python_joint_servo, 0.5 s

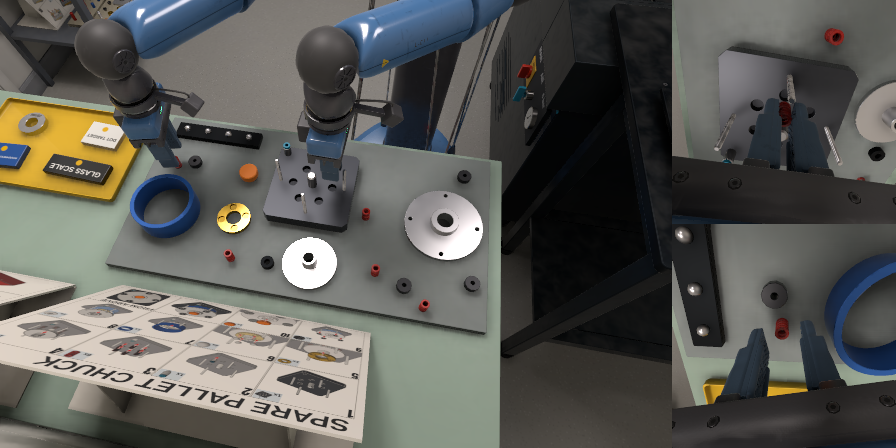R joints 22 16 79 0 -96 48, 502 -389 59, 0 0 -100, 94 34 0, 32. L joints -38 24 74 0 -98 -47, 475 -89 89, 0 0 -100, 100 9 0, 12. Torso joints 811. Base. Camera 853 40 659, -44 -14 -89, -29 96 -1
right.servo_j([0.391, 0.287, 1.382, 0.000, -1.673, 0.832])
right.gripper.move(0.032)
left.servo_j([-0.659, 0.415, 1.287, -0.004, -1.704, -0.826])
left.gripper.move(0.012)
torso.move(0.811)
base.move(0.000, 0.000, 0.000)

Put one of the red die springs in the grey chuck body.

right.servo_j([0.391, 0.285, 1.383, -0.001, -1.672, 0.830])
left.servo_j([-0.657, 0.413, 1.213, -0.004, -1.623, -0.827])
left.gripper.move(0.000)
